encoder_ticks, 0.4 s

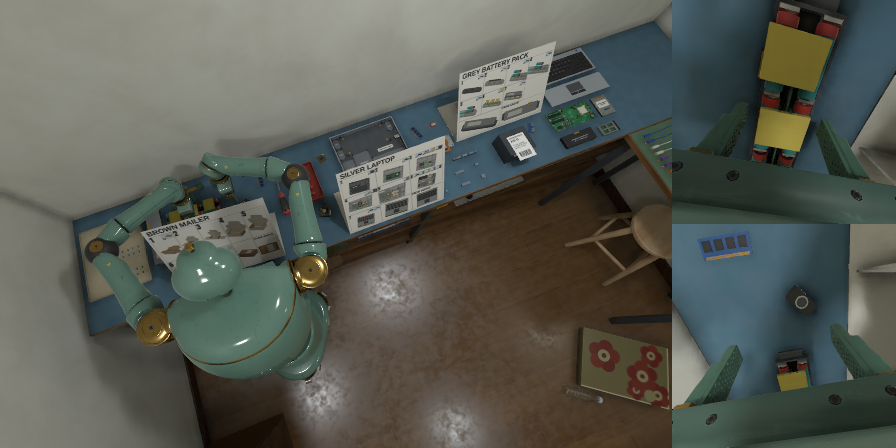R joints 110 15 -95 81 -117 107 121, 554 -43 107, 0 0 -100, -100 0 0, 95. L joints 109 28 -105 88 123 -92 -5, 561 138 33, 0 0 -100, -100 1 0, 74. Torso joints 226. Base. Camera -105 -274 1354, 29 -8 -95, -34 -94 -2
3305,2216,970,2966,720,3269,3428,95,3283,2367,848,3050,3444,998,1997,74,226,0,0,2048

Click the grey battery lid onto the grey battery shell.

3304,2216,970,2967,720,3268,3429,95,3376,2333,704,3050,3495,1123,1932,74,226,0,0,2048
